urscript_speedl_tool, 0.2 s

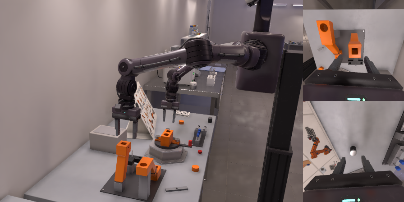R 133 631 1676, -6 97 -23, 98 1 -22, 49. L -90 485 1103, 0 100 0, -93 0 37, 68. Base. Camera 1525, 1 29 96, 100 -4 0

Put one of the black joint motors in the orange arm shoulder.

speedl(in_tool([0.014, -0.007, 0.059, 0.03, -0.07, 0.23]), a=5) # right
rq_move(153) # right
speedl(in_tool([0.051, -0.001, 0.012, 0.01, -0.01, -0.32]), a=5) # left
rq_move(98) # left
set_base([0.000, 0.000, 0.00])
